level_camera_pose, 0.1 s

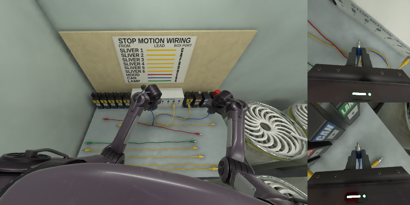R 401 617 396, 16 97 21, 79 0 -61, 13. L -26 565 389, -11 97 23, 86 -2 50, 13. Base. Head 10 52. Camera 679, 0 79 61, 100 0 0
R600654349516597521579500439013 L494641347489597523586498550013 B500500500 E500500

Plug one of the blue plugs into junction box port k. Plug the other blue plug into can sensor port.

R600654349513597522586500448000 L502642348492597524589496546000
